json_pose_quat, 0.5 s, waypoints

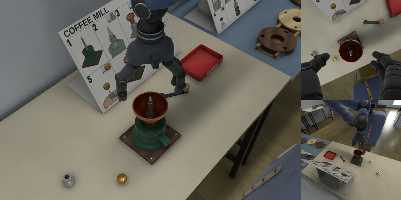R 504 29 232, 0 0 -100, -50 -87 0, 125, tips 0 -75 177, 15 73 178, -15 73 178. Camera 103 434 873, 45 -45 -77, -71 -70 0
{"arm": {"position": [0.504, 0.029, 0.232], "rotation": [0.000, 0.966, -0.257, -0.001], "gripper": 0.125, "thumb": [0.000, -0.075, 0.177], "index": [0.015, 0.073, 0.178], "middle": [-0.015, 0.073, 0.178]}}

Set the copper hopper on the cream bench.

{"arm": {"position": [0.504, 0.029, 0.225], "rotation": [-0.001, 0.967, -0.256, -0.001], "gripper": 0.126}}
